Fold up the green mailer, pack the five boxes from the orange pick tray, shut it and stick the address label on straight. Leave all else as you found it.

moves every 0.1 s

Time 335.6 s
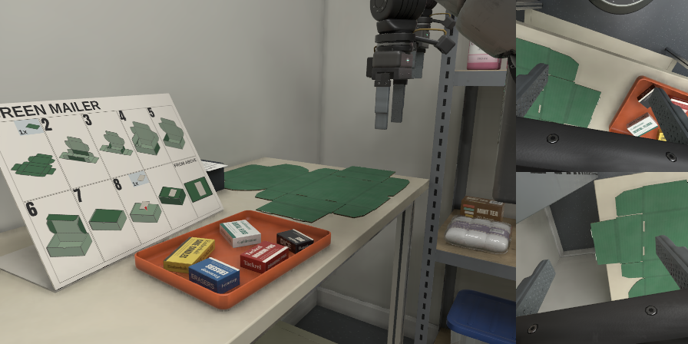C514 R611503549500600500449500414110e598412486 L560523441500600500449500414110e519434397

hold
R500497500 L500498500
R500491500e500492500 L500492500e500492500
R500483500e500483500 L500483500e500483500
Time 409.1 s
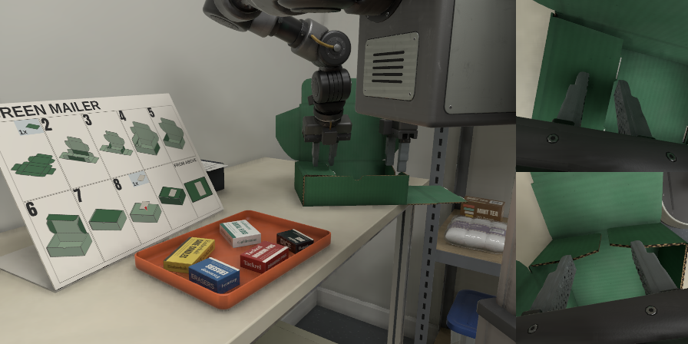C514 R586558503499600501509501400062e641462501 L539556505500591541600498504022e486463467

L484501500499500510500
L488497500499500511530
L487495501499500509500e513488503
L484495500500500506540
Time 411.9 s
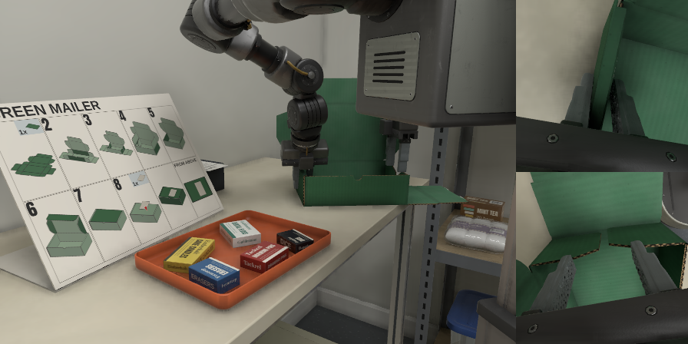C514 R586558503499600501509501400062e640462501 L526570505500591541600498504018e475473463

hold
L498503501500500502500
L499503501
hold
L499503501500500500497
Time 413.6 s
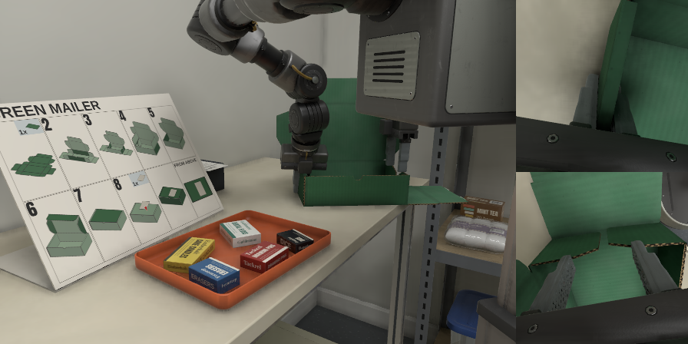C514 R586557502500600501509501400063e640462501 L525573505496592539600503503010e479474464

R500485501 L500500504504500498500
R500480501500499500493 L500499503504500499500
R501484500501492500500
R503491500502484500500
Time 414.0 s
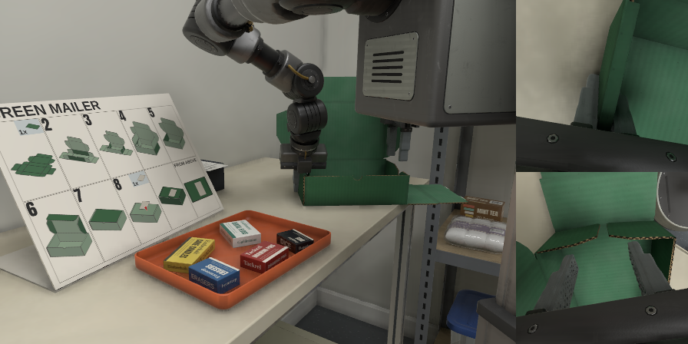C514 R586551503500600501513501401056e642457500 L525573505498591541600501503009e477474464

R505494502503476500500 L495501497501498500500
R505494503504470499500 L490501492501496500500
R504495504505468499500e501487498 L485501487502494500500
R502498505505467499500 L482501483502493500500
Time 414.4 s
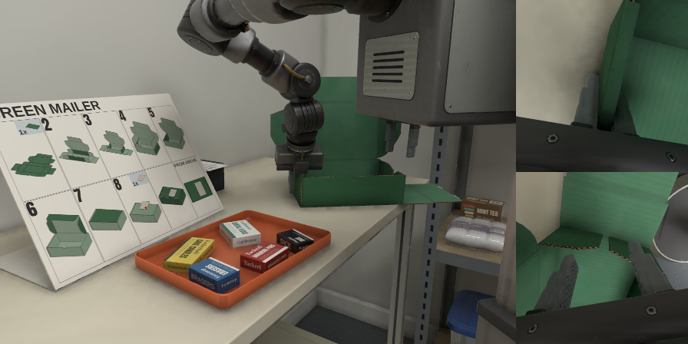C514 R588549504499600507556507417056e643453500 L521573502496591541600500510009e474474462

R500502508504466499500 L479501481502492500500
R499506510503466498500 L478502480501491500500e487499493
R499508512504467498500 L477502480501491500500
R498508511504467499500 L477501479501491501500
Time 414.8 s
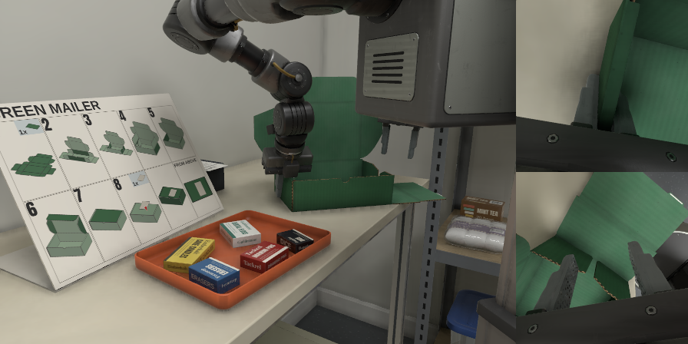C514 R588550508497599511586508449056e643452500 L513573494492591540598500521009e468473459

R499508510504467498500 L478501479502491501500
R498510510503467499500e500500500 L479501479502491501500
R498514511499468501500e506506501 L480502481501491501500
R498517511496469503500e512513502 L482502483501492501500
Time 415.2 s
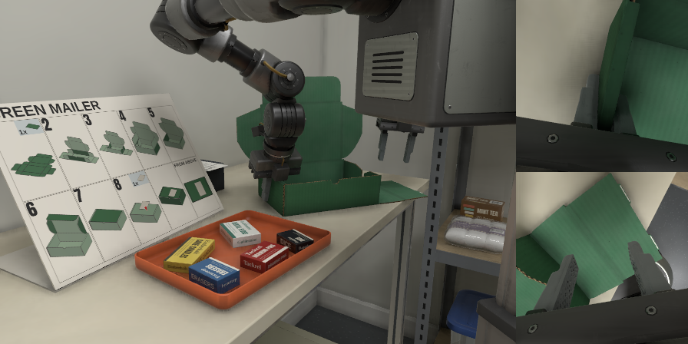C514 R587556513491599510600509500056e644453500 L503572485485591539594500535009e463473456

R498521511493470506500e514518502 L485502486501494501500
R498522511492472508500e510518501 L488501488501495501500
R498519509492476509500e507516501 L492501493
R498513507494481508500
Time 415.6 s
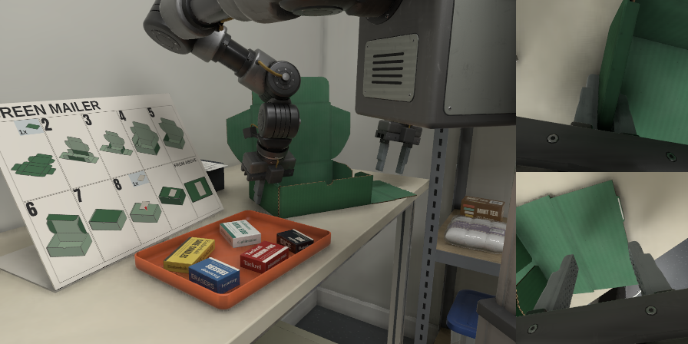C514 R587564517479598493591522535056e648460501 L499572481483591538591500541009e460473454

R499507504497490504500
hold
hold
hold
R501508499499500503500 L499501500502500500500
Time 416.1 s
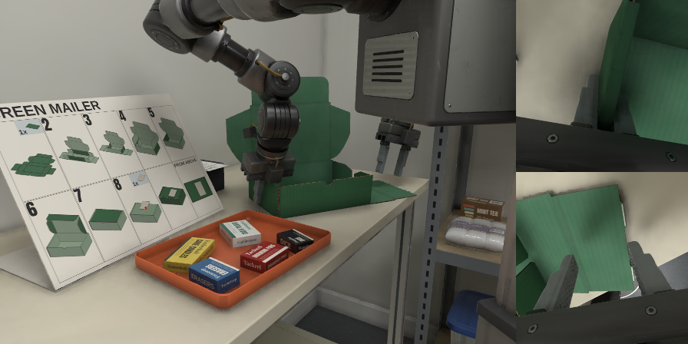C514 R586565517478597490589524540056e648462501 L499572481483591538591500541009e460473454

R502515500498501505500 L499501500503500498500
R502517500498501505500 L500501500503500498500
R498513499498500504500 L500502500502500498500
R493507497
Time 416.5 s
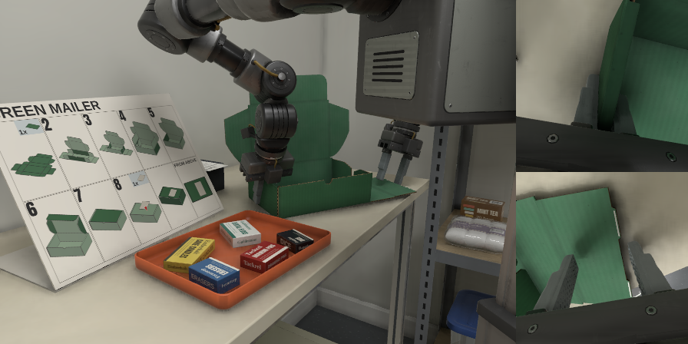C514 R587571517472595488587531538056e651468501 L499572481485591538591497541009e457473452

R490502496500500500500 L500501500502500499500
R491496496501500499500
R493491496501500498500
R492485496501500497500
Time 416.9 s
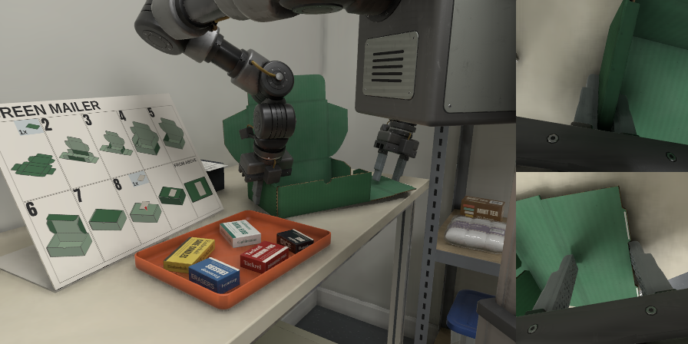C514 R584570516473596488587529539057e649468501 L499573480486591538591497541009e457474451

R490482496502500497497 L501501502
R486480494502500497507 L502501502502500501500
R483481492500500499490 L502501502502501502500
R482491492498500502488 L503501503502501501500
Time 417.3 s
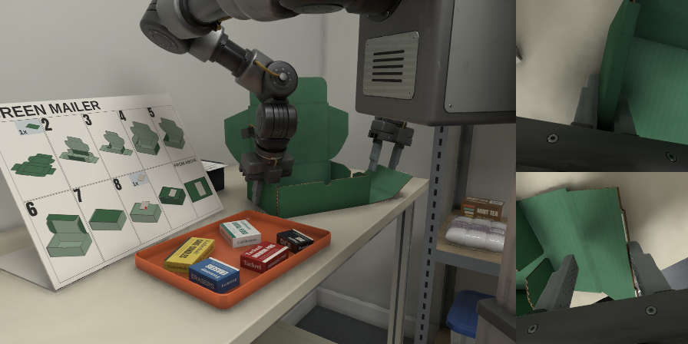C514 R580562514477597491589524539055e644461501 L498573480484591537591500541009e459473453

R485504493497500505471 L502501502502500502500
R490511495498500505500
R495512498498500504460
R499509500499500502468 L502501502
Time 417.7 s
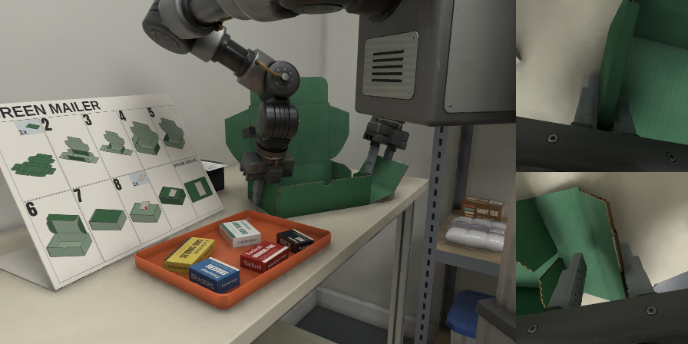C514 R576565512472595488587530538030e644465501 L498573480483591537591501541009e460473454

R501507500
R501504501
hold
hold
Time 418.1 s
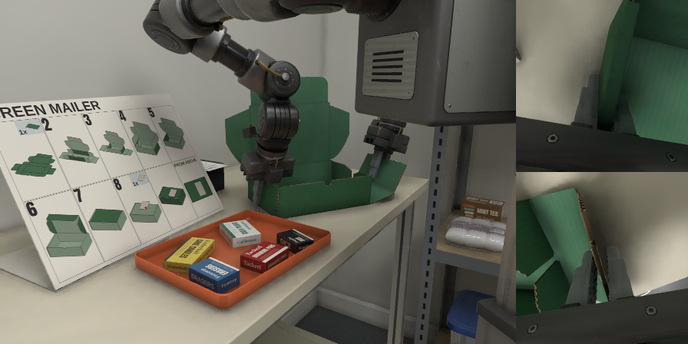C514 R576567512472595488587531538013e645467501 L499573480483591537591501541009e460473454

R500500500500500500494
R500500500500500500494
hold
hold
hold
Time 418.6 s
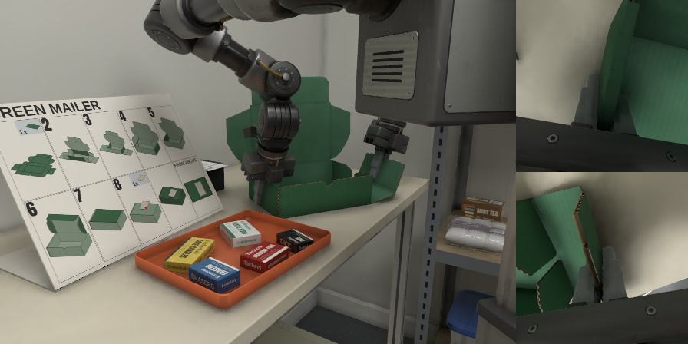C514 R576567512471595487587532538005e645467501 L499572481483591537591500541009e460473454

hold
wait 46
R501494501502501500500
R501487500504502501500
R498481500507503501500
